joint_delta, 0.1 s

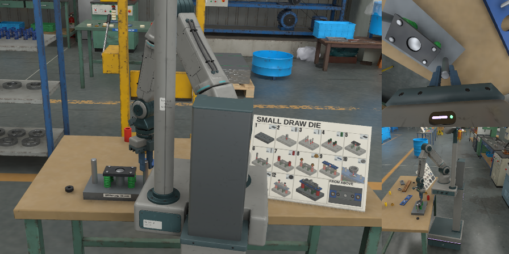R joints -49 34 5 133 -12 14 13, 275 289 104, 0 0 -100, 79 -62 0, 19. Torso joints 615. Base. Camera -1068 -55 809, 92 13 -37, 15 -99 3

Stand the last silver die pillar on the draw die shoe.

R505501503502500493498514 B500500500
